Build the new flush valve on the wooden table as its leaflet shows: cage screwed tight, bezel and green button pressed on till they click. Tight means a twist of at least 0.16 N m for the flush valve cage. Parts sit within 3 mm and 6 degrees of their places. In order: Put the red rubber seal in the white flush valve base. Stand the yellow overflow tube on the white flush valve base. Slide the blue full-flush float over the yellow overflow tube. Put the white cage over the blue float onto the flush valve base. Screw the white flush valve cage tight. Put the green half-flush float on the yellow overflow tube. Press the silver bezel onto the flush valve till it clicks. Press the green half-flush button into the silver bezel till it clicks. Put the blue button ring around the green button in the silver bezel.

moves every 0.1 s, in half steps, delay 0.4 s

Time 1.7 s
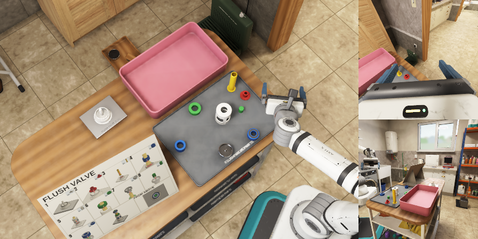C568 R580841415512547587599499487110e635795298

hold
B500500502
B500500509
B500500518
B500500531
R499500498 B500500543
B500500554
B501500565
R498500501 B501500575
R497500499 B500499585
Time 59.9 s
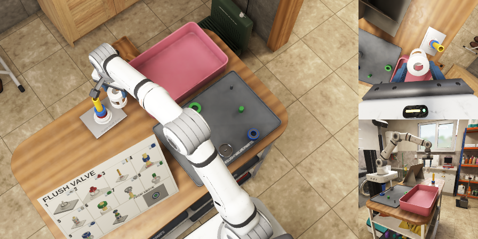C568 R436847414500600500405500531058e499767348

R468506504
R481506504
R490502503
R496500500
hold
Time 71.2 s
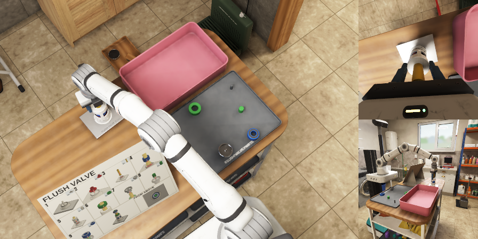C568 R416885418500600500592500540058e480794359

R499498498500610500500
R499498498500610500500
R499498498500610500500
R499498498500612500500
R499498498502612499500
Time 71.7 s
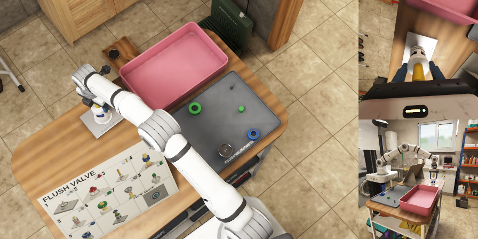C568 R416885418500600500582500443058e480794359

R500498500502610499500
R500498500500610500500
R500498500500610500500
R500498500502610499500
R500498500502610499500
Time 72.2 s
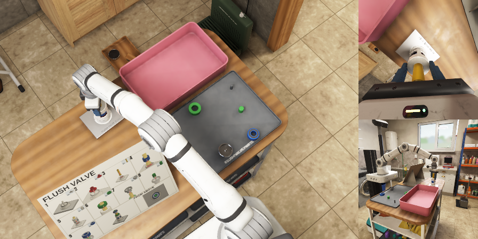C568 R416885418500600500492500400058e480794359

R500498500502610499500
R500498500502610499500
R500498500499610498500
R500498500499612498500
R500498500501612497500
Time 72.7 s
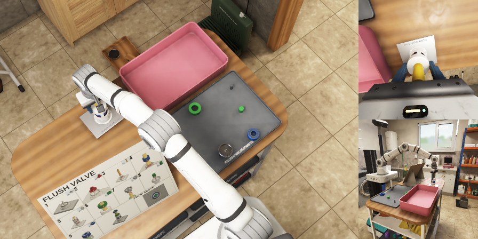C568 R416885418499600500411499455058e481794359

R500498500501610497500
R500498500501610497500
R500498500499610498500
R500498500499610498500
R502498499499610498500
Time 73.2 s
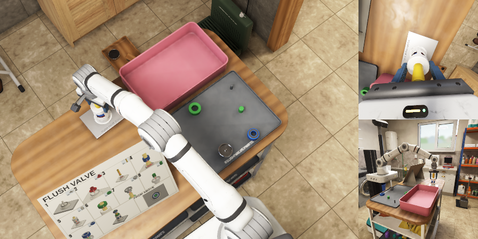C568 R416885418499600500416499554058e480794359

R502498499500610500500
R502498499500604500500
R502498499500566500500
hold
hold
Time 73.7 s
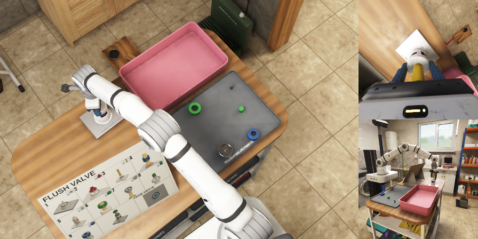C568 R416886418500600501502499600058e480794359

hold
R502496499498500501514
R502496499498500501509
hold
hold
R500502500500476500500
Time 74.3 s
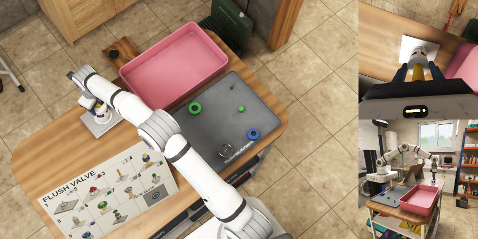C568 R416886418500600501549500587058e480794359

R500500500500432500500
R499500498500400500500
R499500498500390500500
R500500500500390500500
R500498500500390500500
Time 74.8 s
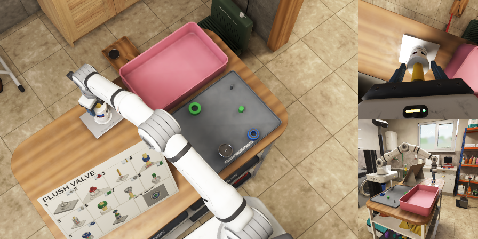C568 R416885418499600500543500590067e481794359

R500498500500390500500
R500498500500390500500
R500500500500390500500
R502500499500390500500
R502500499500390500500
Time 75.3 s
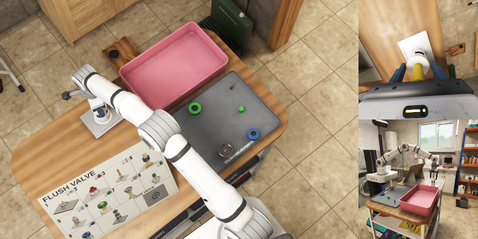C568 R416885418500600500449500586067e480794359

R500498500500390500500
R500498500499388498500
R500498500499388498500
R500500500500390500500
R502500499498390501500
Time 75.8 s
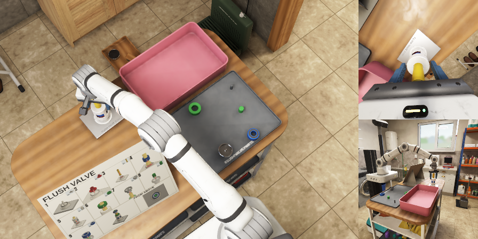C568 R416885418499600500400499501067e480794359

R502498499500390500500
R500498500500390500500
R500500500500390500500
R500500500500390500500
R500500500500390500500
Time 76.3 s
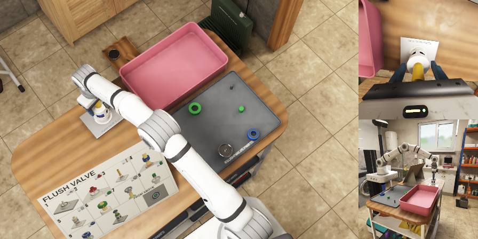C568 R416885418500600500448500414067e480794359

R500498500500390500500
R500498500500390500500
R500498500498390501500
R500500500498388501500
R500500500500388500500
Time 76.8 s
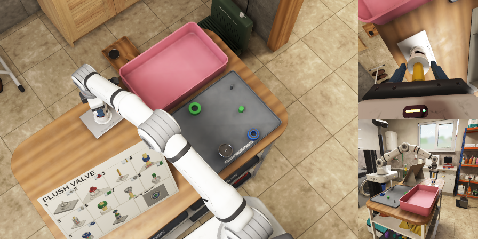C568 R416885418500600500547500412067e480794359

R502500499500390500500
R501498497500390500500
R500500500501414502500
R500500500501458502500
hold
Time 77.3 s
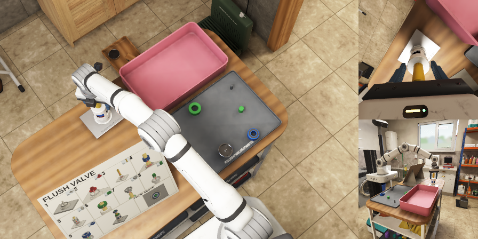C568 R416885418500600500600500495067e480794359

hold
R500498500500500500460
R500498500500500500460
R500500500500502500460
R500500500500502500460
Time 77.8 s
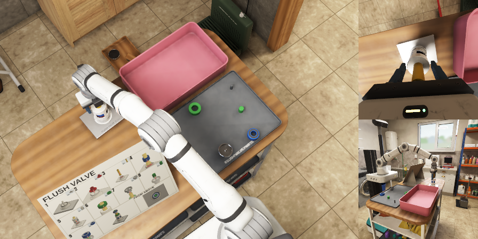C568 R416885418500600501585500552067e480794359

R500500500500500500490
R500500500500500500490
R500500500500500500490
hold
hold
hold
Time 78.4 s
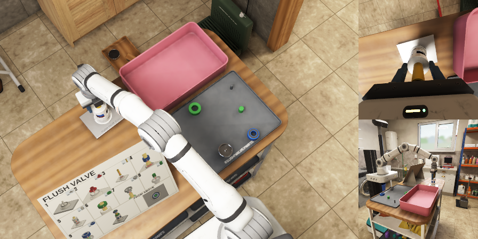C568 R416885418500600501586500552058e480794359

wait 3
R500502500
hold
hold
R500502500500546500500
R500502500500592500500
R500502500500608500500
R500502500500610500500
R500502500500610500500
R500502500500610500500
R500502500500610500500
R500502500500612500500
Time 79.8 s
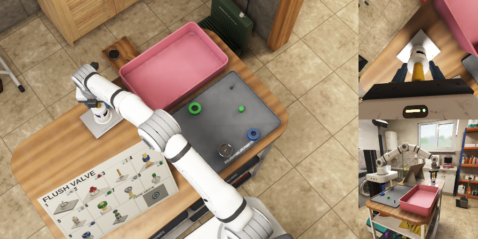C568 R416885418500600500600500491058e480794359

R500502500500612500500
R500502500500610500500
R500502500500610500500
R500502500500610500500
R500502500500610500500
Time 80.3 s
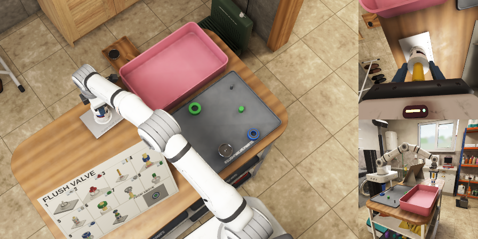C568 R416885418500600500543500410058e480794359

R500502500500610500500
R500502500500612500500
R500502500500612500500
R500502500500610500500
R500502500500610500500
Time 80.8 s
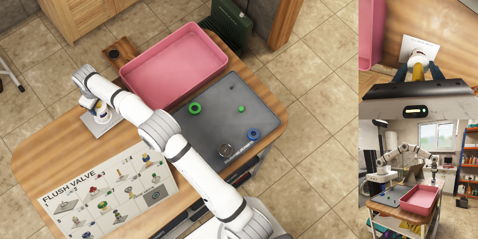C568 R416885418500600500445500416058e480794359

R500502500500610500500
R500502500500610500500
R500502500500610500500
R500502500499610498500
R500502500499612498500
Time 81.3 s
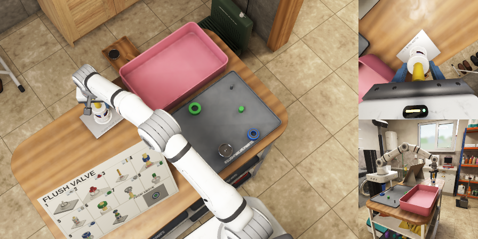C568 R416885418499600500400499505058e480794359

R500502500499612498500
R500502500499610498500
R500502500499610498500
R500502500500610500500
R500502500500604500500
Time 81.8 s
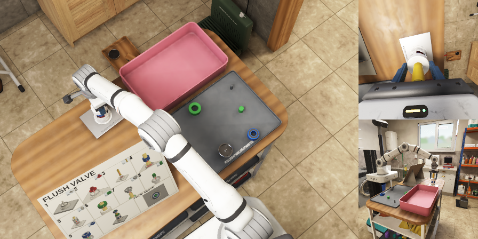C568 R416885418499600500453499588058e480794359

R500502500500566500500
hold
hold
hold
R500502500500500500515
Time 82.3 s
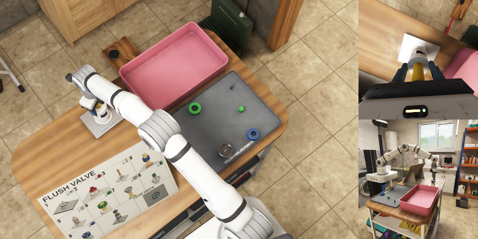C568 R416886418500600500546500589058e480794359

R500502500500500500509
hold
hold
hold
hold
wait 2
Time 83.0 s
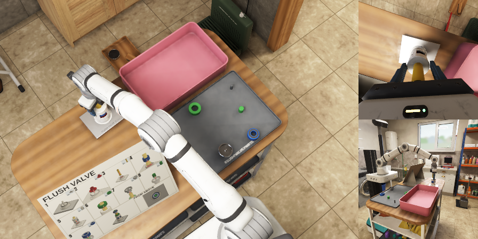C568 R416886418500600500550500587066e480794359

R500498500500474500500
R500498500500432500500
R500500500500402500500
R502500499500390500500
R502500499500388500500
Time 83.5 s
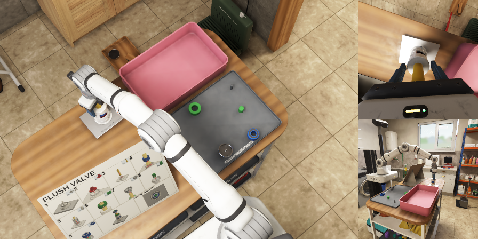C568 R416886418500600500550500587067e480794359

R500498500500390500500
R500498500498390501500
R500500500497390499500
R500500500500390500500
R499500498500390500500
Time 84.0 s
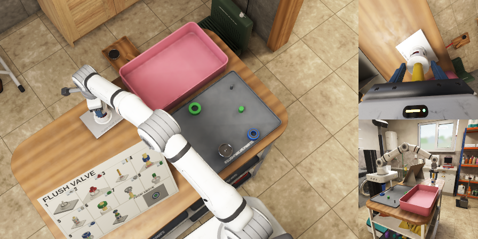C568 R416886418500600501468499595067e480794359

R501498497500390500500
R500500500500390500500
R500500500500390500500
R500498500500390500500
R500498500500388500500
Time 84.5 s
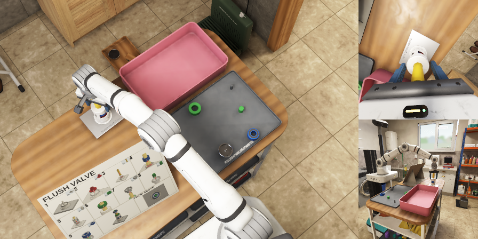C568 R416886418500600500402500521067e480794359

R502498499500388500500
R502500499500390500500
R500500500500390500500
R500500500500390500500
R500500500500390500500
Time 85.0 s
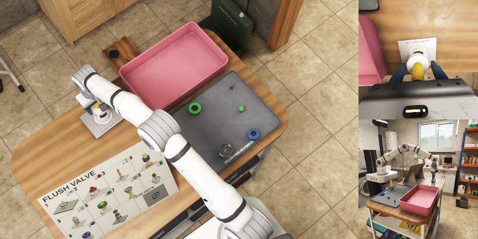C568 R416886418500600500432500427067e480794359

R500498500500390500500
R500498500500390500500
R500500500500390500500
R502500499500390500500
R502498499500390500500
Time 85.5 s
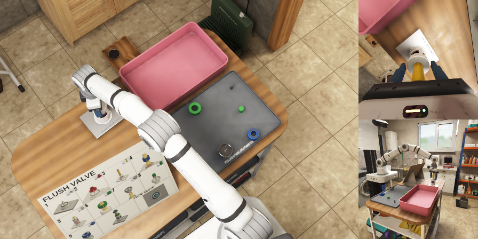C568 R416886418500600500528500404067e480794359

R500498500500390500500
R500498500500390500500
R500500500500390500500
R500500500500414500500
R500500500500458500500
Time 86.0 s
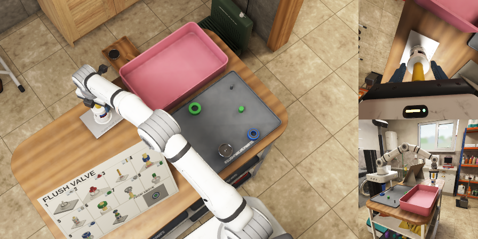C568 R416886418500600500597500474067e480794359

hold
hold
R502498499500500500460
R500498500500500500460
R500500500500500500460
